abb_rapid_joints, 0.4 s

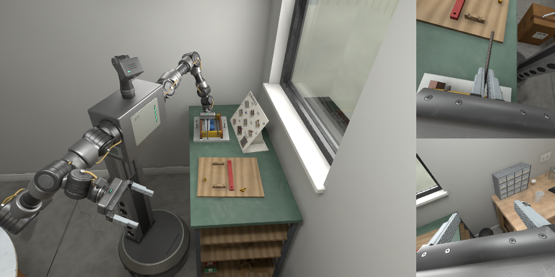R joints -27 79 74 133 -65 -5 -65, 460 -474 557, 93 21 -31, 21 -98 -1, 110. L joints 23 100 -92 104 1 35 -147, 227 521 125, 29 -62 -73, -90 -43 0, 7. Torso joints 927. Base. Camera 853 -840 1229, -33 71 -62, 91 42 0
T_ROB_R: MoveAbsJ [-27.5,79.0,74.3,133.4,-64.8,-4.6,-64.7], vmax, fine, tool0;
T_ROB_R: g_MoveTo 110.0;
T_ROB_L: MoveAbsJ [23.0,100.5,-92.1,104.0,0.7,34.7,-147.5], vmax, fine, tool0;
T_ROB_L: g_MoveTo 6.8;
Set_torso [926.8];
Set_base [0.0,0.0,0.0];

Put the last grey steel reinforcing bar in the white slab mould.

T_ROB_L: MoveAbsJ [21.8,98.6,-105.4,84.3,18.0,52.0,-143.7], vmax, fine, tool0;
T_ROB_L: g_MoveTo 0.0;
